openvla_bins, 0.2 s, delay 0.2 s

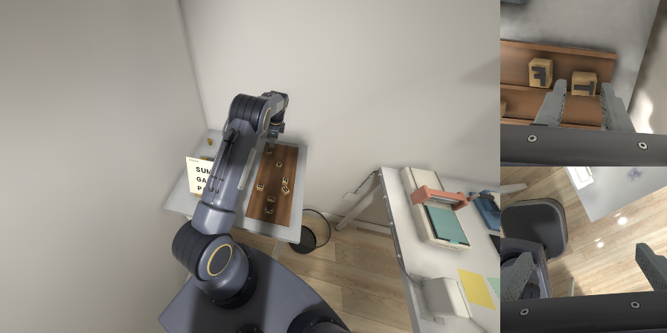R 530 201 159, 0 62 79, 81 46 -36, 110. L 110 -121 899, 0 62 79, 21 -77 60, 36. Base. Head 36 52. Camera 1484, 0 -62 -79

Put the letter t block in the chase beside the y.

128 128 128 128 128 128 255 127 132 132 128 128 128 84 128 128 128 128 128
